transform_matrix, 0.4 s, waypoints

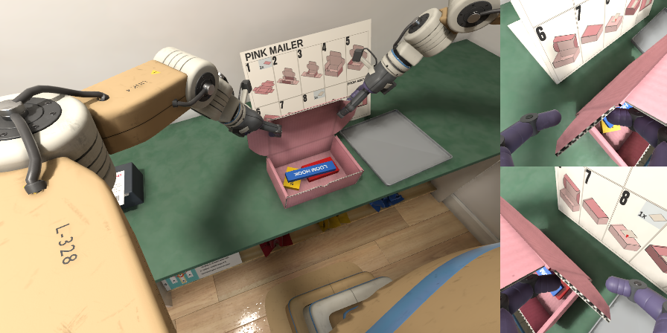R 528 -118 154, 19 48 -85, 65 -72 -26, 46, tips 0 -32 130, 0 31 130. L 523 119 153, 23 -47 -85, -59 -76 26, 46, tips 0 32 130, 0 -31 130. Base. Camera 128 240 610, 55 -11 -83, -30 -95 -7
right matrix: 0.739 0.646 0.193 0.528 0.502 -0.718 0.482 -0.118 0.450 -0.260 -0.854 0.154; gripper: 0.046; thumb: 0.000 -0.032 0.130; index: 0.000 0.031 0.130
left matrix: 0.773 -0.591 0.231 0.523 -0.442 -0.762 -0.472 0.119 0.455 0.263 -0.851 0.153; gripper: 0.046; thumb: 0.000 0.032 0.130; index: 0.000 -0.031 0.130
base: 0.000 0.000 0.000

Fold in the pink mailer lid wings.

right matrix: 0.795 0.553 0.250 0.529 0.408 -0.791 0.456 -0.116 0.450 -0.260 -0.855 0.154; gripper: 0.047
left matrix: 0.822 -0.494 0.284 0.523 -0.345 -0.828 -0.441 0.117 0.453 0.265 -0.852 0.153
